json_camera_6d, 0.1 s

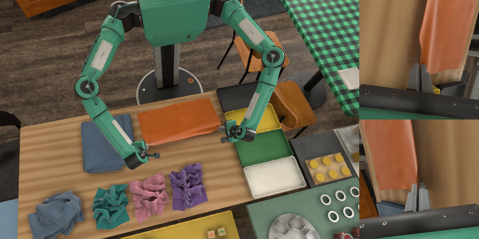R -179 141 1303, 12 -19 97, 19 97 17, 2. L 229 52 1360, -42 -8 90, -19 -97 -18, 2. Base. Camera 1293, 3 -41 -91
{"right": {"position": [-0.179, 0.141, 1.303], "rotation": [0.975, -0.165, -0.151, 0.190, 0.967, 0.170], "gripper": 0.002}, "left": {"position": [0.229, 0.052, 1.360], "rotation": [-0.886, 0.246, -0.393, -0.190, -0.966, -0.176], "gripper": 0.002}, "base": [0.000, 0.000, 0.000]}

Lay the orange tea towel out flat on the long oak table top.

{"right": {"position": [-0.175, 0.157, 1.303], "rotation": [0.975, -0.166, -0.146, 0.190, 0.968, 0.167], "gripper": 0.003}, "left": {"position": [0.232, 0.067, 1.360], "rotation": [-0.888, 0.245, -0.390, -0.191, -0.966, -0.174], "gripper": 0.003}, "base": [0.000, 0.000, 0.000]}
